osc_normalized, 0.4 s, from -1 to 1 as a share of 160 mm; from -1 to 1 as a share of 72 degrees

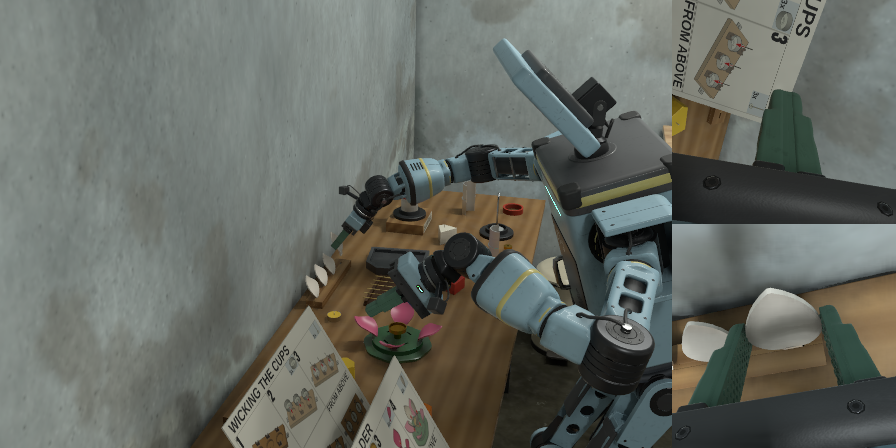R 641 -502 94, 58 -14 -81, -25 -97 -2, 51. L 531 333 341, 82 -8 -57, 57 -4 82, 0. Base. Camera 516 1651 1096, 6 -91 -40, -100 -5 -2

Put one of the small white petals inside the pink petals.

[-0.242, 0.271, 0.250, -0.035, 0.081, 0.208, 0.24, 0.000, 0.000, 0.000, 0.000, 0.000, 0.000, 1.00, 0.000, 0.000, 0.000]
